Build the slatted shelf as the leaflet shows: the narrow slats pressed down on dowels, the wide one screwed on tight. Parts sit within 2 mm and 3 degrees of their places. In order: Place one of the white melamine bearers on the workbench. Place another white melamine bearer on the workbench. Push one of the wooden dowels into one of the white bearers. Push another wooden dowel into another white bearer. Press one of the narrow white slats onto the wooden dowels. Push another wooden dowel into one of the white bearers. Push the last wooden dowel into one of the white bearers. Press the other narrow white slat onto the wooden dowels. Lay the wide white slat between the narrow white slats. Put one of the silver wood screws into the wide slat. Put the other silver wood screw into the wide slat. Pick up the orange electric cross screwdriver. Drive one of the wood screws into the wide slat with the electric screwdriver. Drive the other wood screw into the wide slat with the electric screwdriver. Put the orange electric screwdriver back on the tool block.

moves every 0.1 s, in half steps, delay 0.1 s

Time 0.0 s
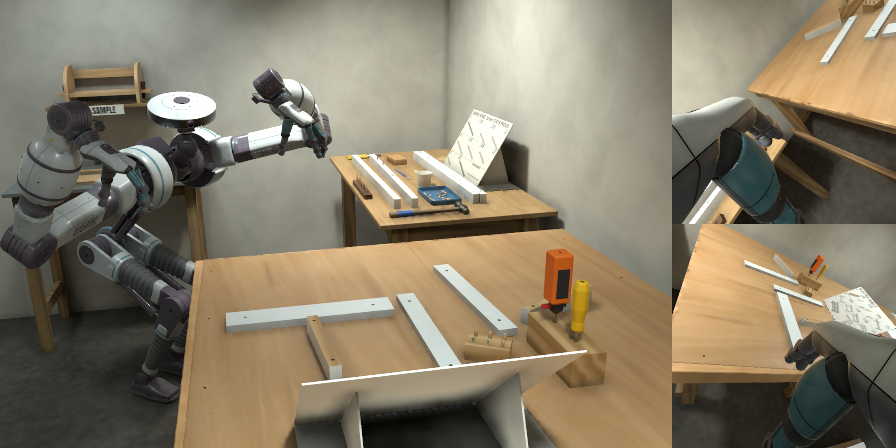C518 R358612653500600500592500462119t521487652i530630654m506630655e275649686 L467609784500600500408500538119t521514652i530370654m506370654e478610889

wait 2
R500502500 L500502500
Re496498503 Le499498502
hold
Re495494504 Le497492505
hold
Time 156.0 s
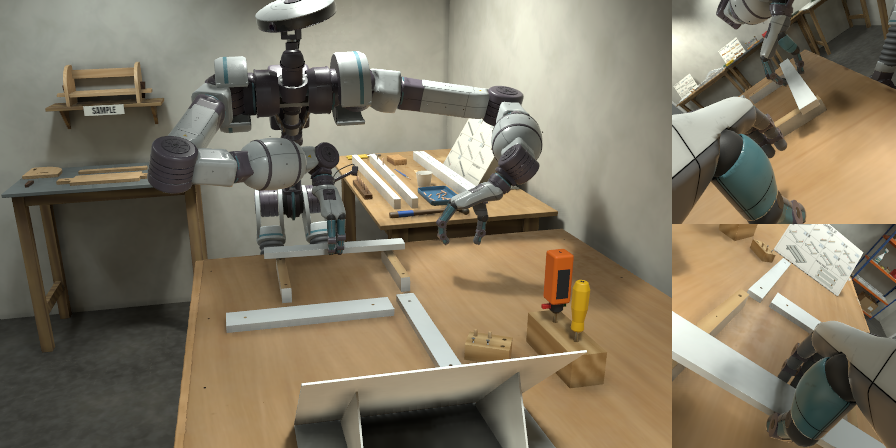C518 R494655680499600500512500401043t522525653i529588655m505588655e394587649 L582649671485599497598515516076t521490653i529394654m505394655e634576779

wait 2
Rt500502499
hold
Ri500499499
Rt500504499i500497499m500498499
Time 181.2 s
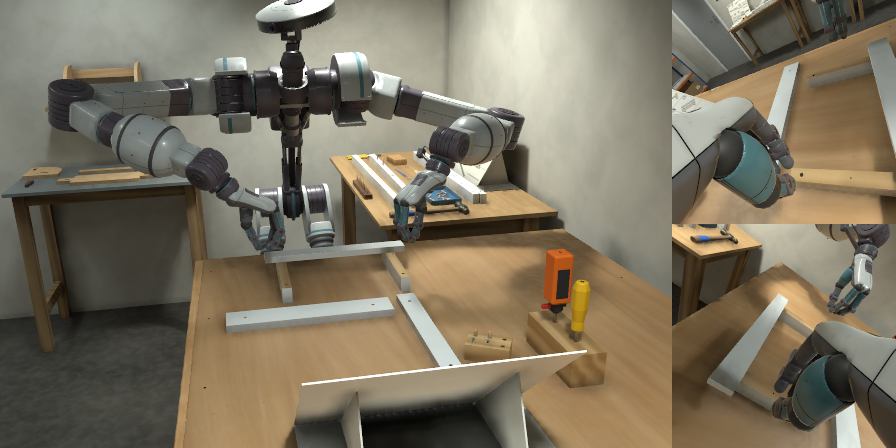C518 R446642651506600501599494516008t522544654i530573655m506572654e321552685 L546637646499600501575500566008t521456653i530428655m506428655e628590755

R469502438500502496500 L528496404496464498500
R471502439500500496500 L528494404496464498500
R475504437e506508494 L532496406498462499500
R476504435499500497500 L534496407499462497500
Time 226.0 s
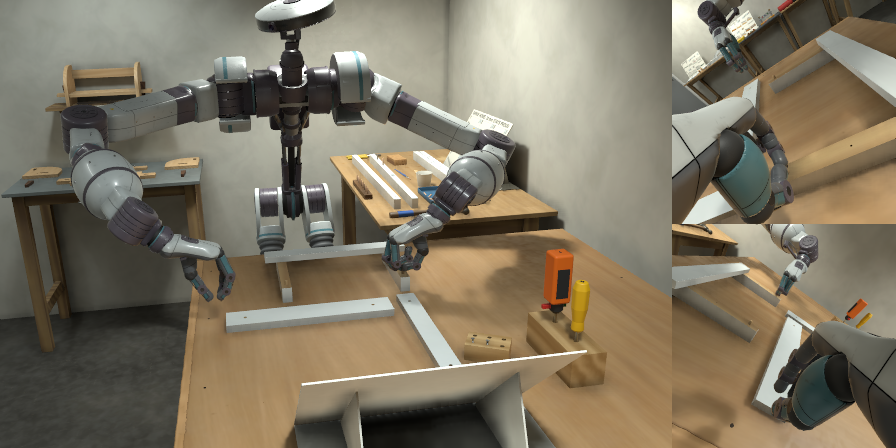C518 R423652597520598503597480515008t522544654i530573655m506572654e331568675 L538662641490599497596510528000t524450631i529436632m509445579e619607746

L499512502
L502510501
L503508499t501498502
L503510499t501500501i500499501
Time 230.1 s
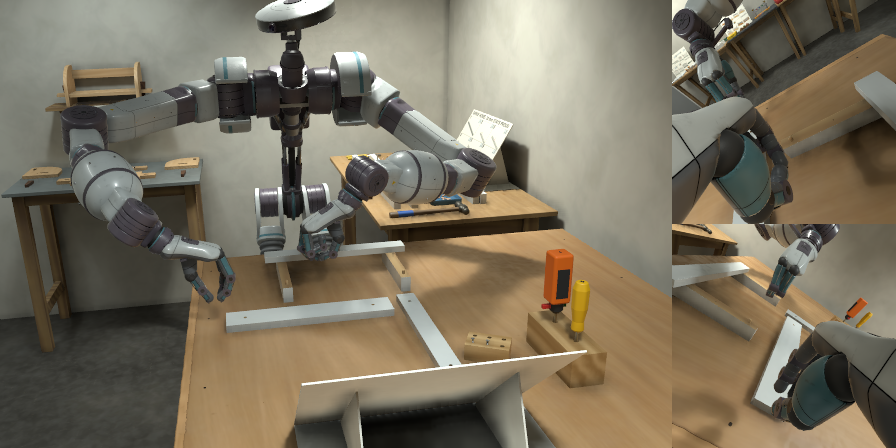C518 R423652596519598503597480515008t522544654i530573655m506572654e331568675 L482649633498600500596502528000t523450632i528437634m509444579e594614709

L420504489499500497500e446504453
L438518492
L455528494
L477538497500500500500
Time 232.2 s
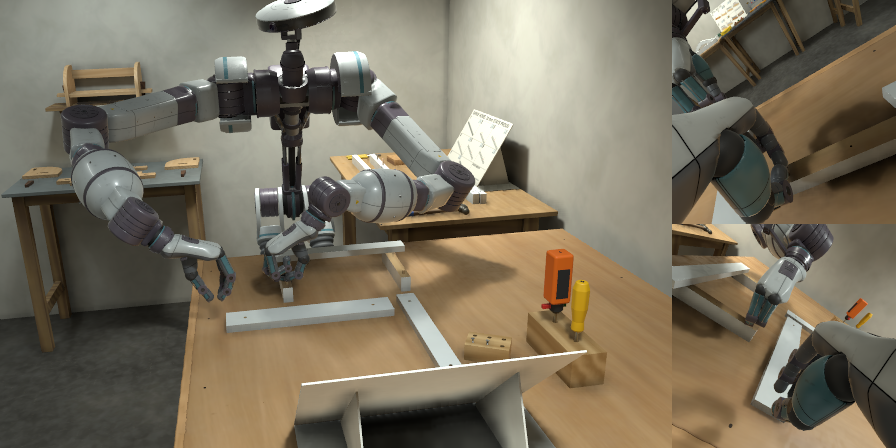C518 R423652597519598503597480516008t522544654i530573655m506572654e332568675 L462662630499600499596501528000t523450631i528436633m509444579e578621700

L500550500
L500554500
L500554500
L500556500i504519489
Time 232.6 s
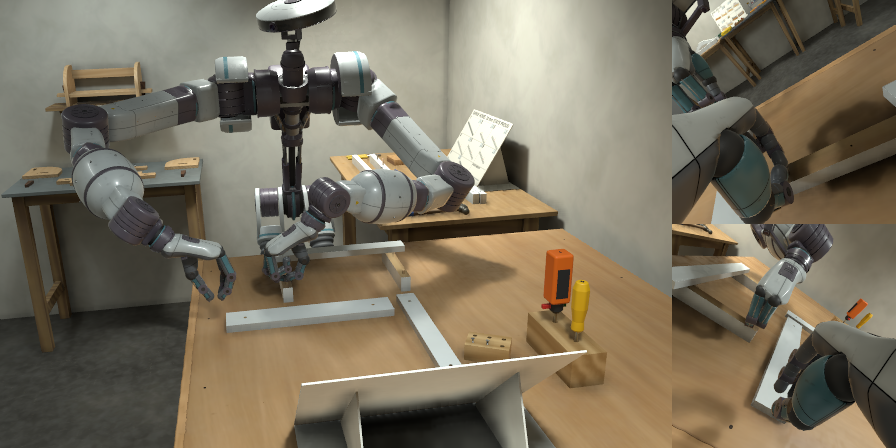C518 R423652597519598503597480516008t522544654i530573655m506572654e332568675 L462662630499600499596501528000t524451630i529437632m509444579e578621700

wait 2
L500546500
L499536502
L499526502
L500514500
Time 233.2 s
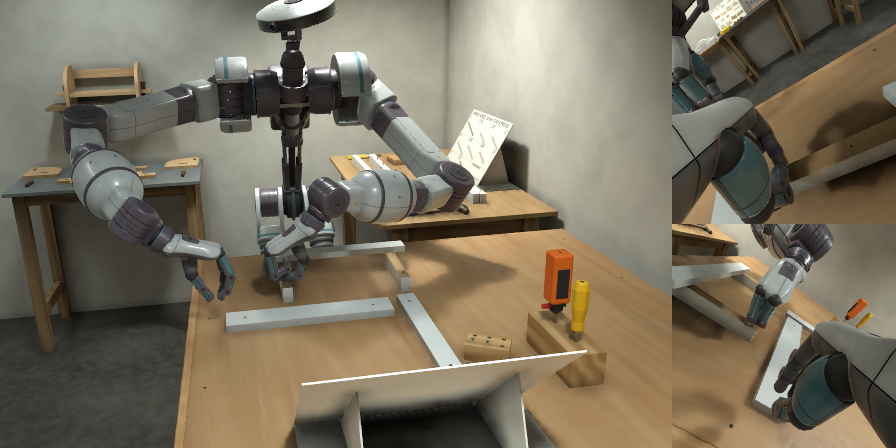C518 R423652597519598503597480515008t522544654i530573655m506572654e331569675 L462662630500600500596500528000t524451631i529437632m509444579e578621700

L500506500
L502498501
L500496500i504519487
L500496500
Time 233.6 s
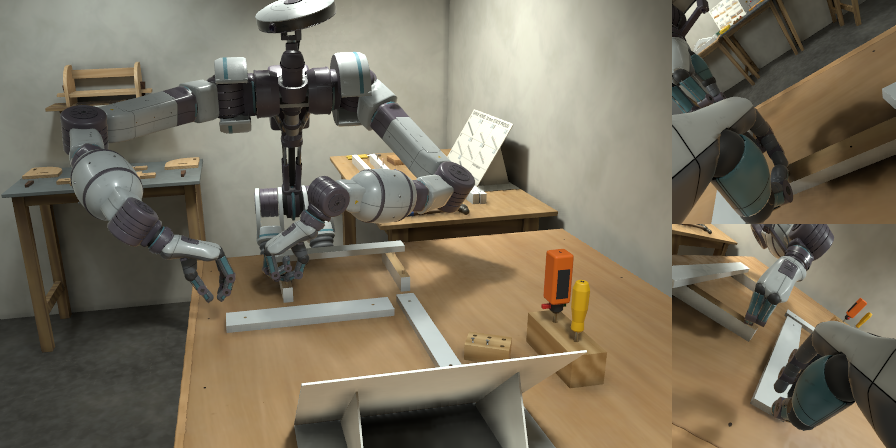C518 R423652596519598503597480515008t522544654i530573655m506572654e331568675 L462661630500600500596500528000t523449632i528437634m509444579e578621700

Lt504480488i504518488
Lm500501500
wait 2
Lm500500501
hold
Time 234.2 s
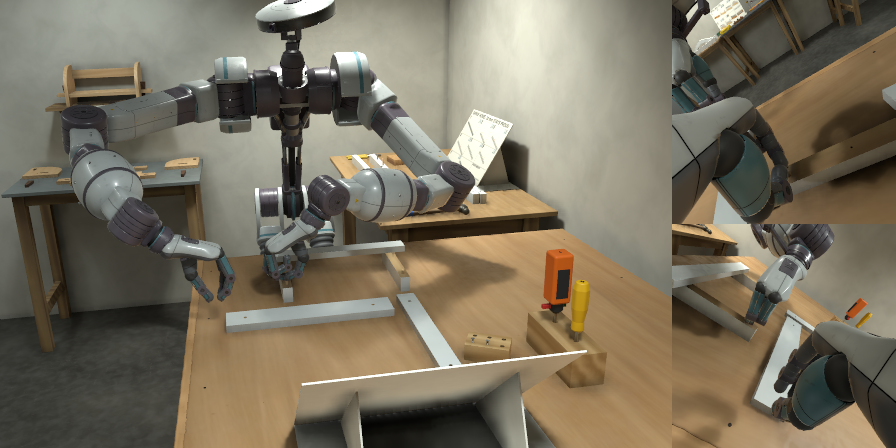C518 R423652596519598503597480515008t522544654i530573655m506572654e331568675 L462661630500600500596500528000t523449633i528437634m509445579e578621700

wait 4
Lt504484490i503514490m500500501
Lt502496496i501502497m500501506
Lt501509501i498489500m500501511
Lt501513502i498485501m499499509
Li498487502m499500507
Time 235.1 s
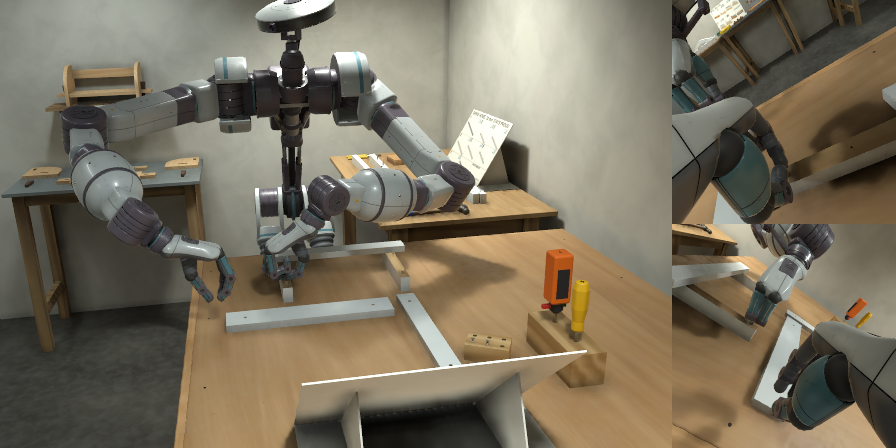C518 R423652596519598503597480515008t522544654i530573655m506572654e331568675 L462661630500600500596500528000t524453632i528431633m509446588e578621700

Lt500506500m500500503
hold
Lm500500501
hold
hold
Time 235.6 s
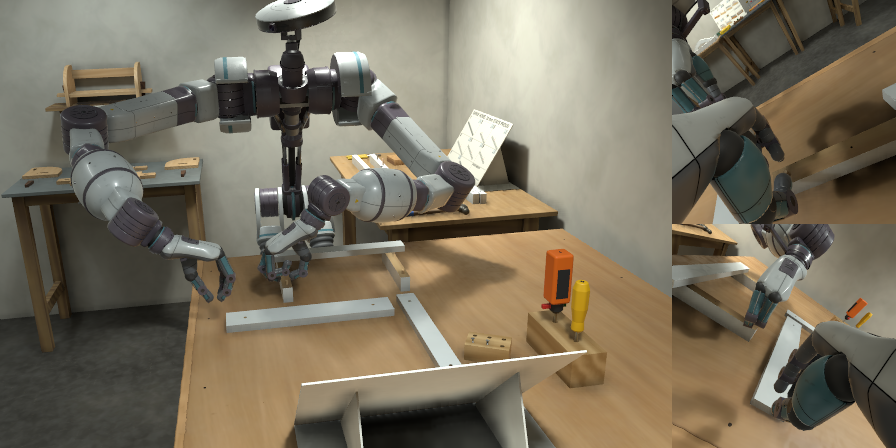C518 R423652596519598503597480515008t522544654i530573655m506572654e331568675 L462661630500600500596500528008t524462633i526421635m508445593e578621700

hold
L500502500
L500504500
L500506500
L500508500
L500508500e503496499
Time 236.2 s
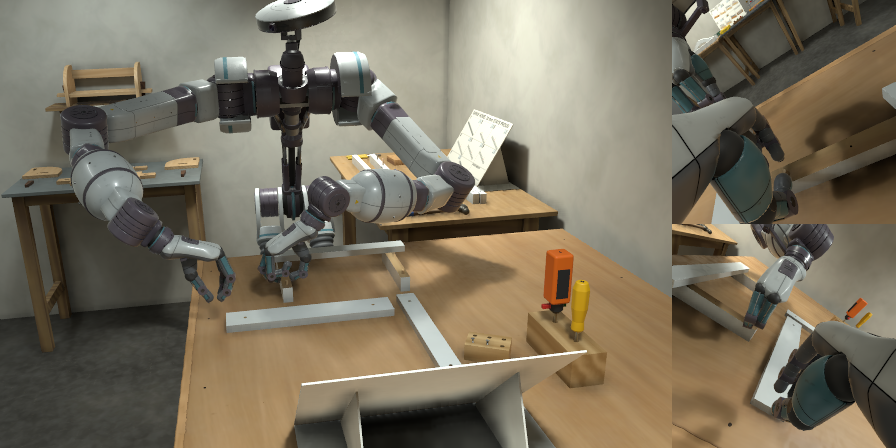C518 R423652596519598503597480515008t522544654i530573655m506572654e331568675 L462662630500600500596500528008t524462633i526421635m508445593e578621700

hold
L500502500
hold
hold
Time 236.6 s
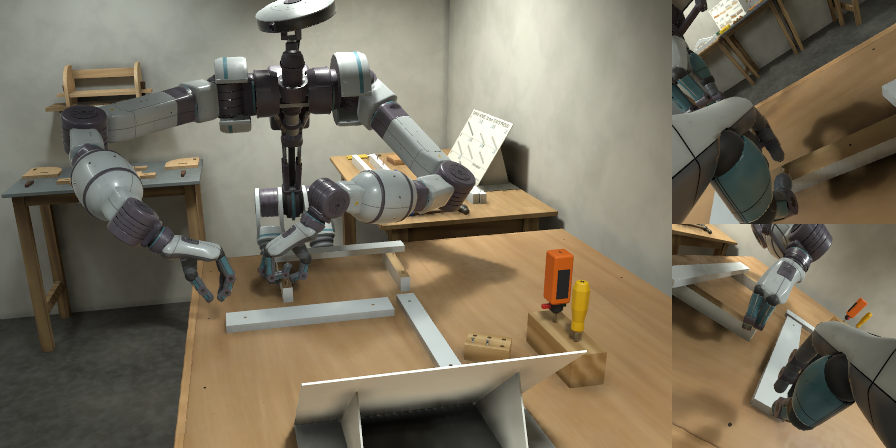C518 R423652596519598503597480515008t522544654i530573655m506572654e331568675 L462663630500600500596500528008t524462633i526421635m508445593e579621700

hold
Lt500496500i500504500
Lt500495500i500505500
hold
Lt500497500i501505500
Li501505500
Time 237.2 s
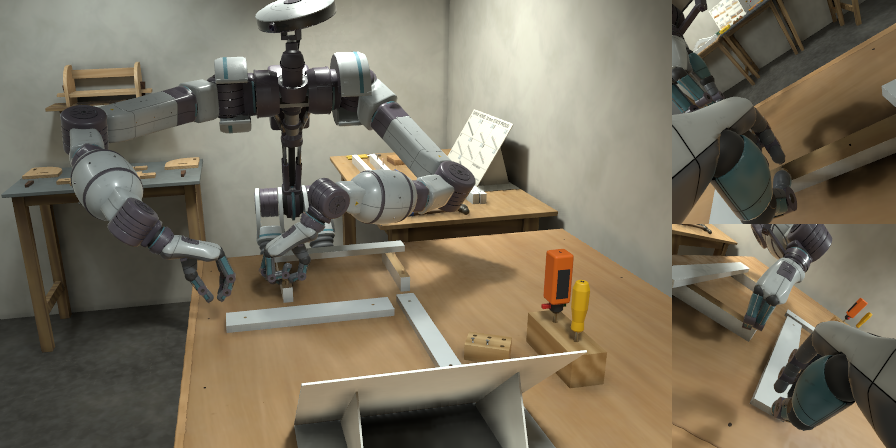C518 R423652596519598503597480515008t522544654i530573655m506572654e331568675 L462663630500600500596500528002t524458633i527425635m508445593e578621700

Lt500498500i501505500
Lt500497500i500505500
Lt500496500i500505500
Lt500501500i500500499
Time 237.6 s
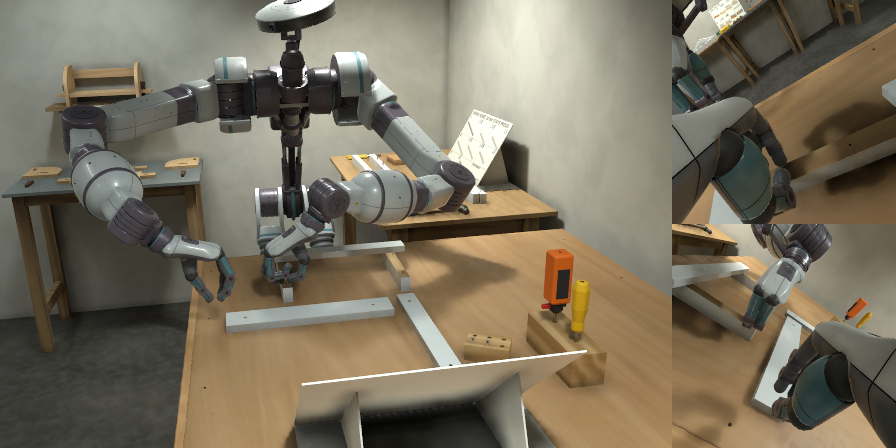C518 R423652596519598503597480515008t522544654i530573655m506572654e331568675 L462663630500600500596500528000t524456633i528431635m508445593e578621700

Lt500499499i500501499m500500498
Lt501498498i501502498m500501496
Lt501496498i501504498
Lt501496498m500500496
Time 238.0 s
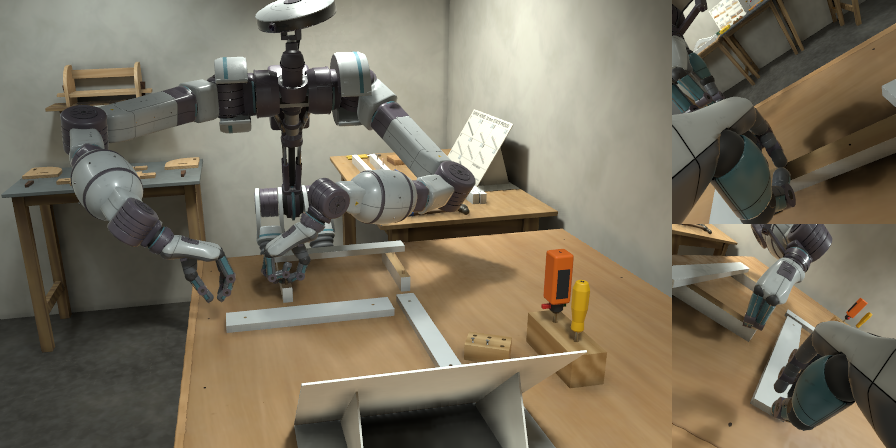C518 R423652596519598503597480515008t522544654i530573655m506572654e331568675 L462663630500600500596500528000t524455633i528433635m508446590e578621700

Lt500495498i500505498m500500496
Lm500500496
Lt501494498i501506498m500500496
L500500500t501495498i501505498m500500496
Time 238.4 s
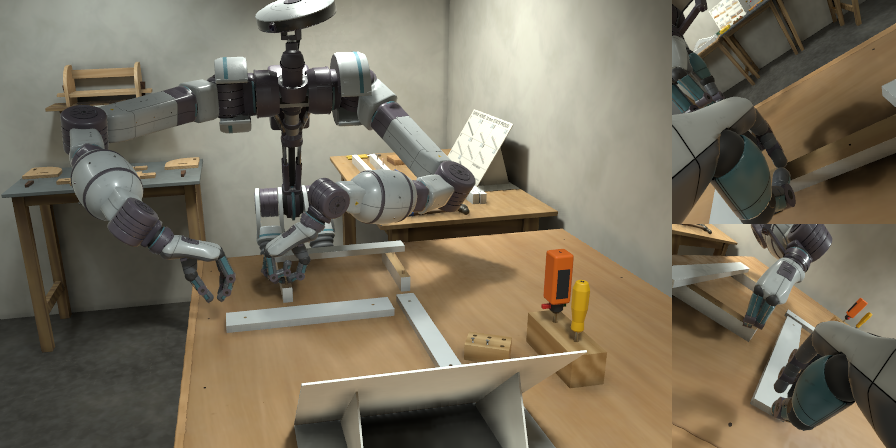C518 R423652596519598503597480515008t522544654i530573655m506572654e331568675 L462663630500600500596500528000t524455633i528433635m508446585e578621700

Lt500497499i500503499m500500496
L498500499m500499497
Lm500499499
hold
